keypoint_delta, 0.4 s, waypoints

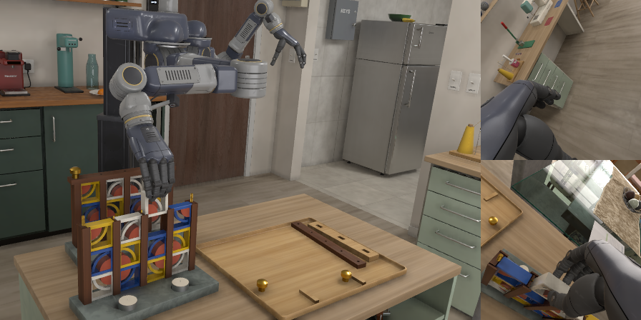R -155 364 965, -5 100 6, 66 7 -75, 15, tips 17 34 125, 23 65 124, 4 64 122, -12 78 122, -26 87 109. L 200 160 1934, 0 100 0, -100 0 9, 96, tips 15 12 123, 21 -106 124, 4 -106 125, -13 -107 122, -28 -104 102. Base. Camera 604, 2 28 96, 100 -7 0

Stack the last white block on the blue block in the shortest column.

R500507500509502489490499511t501513496i499494498m500495498r500500500l500500500 L500500500t500500500 B500500500
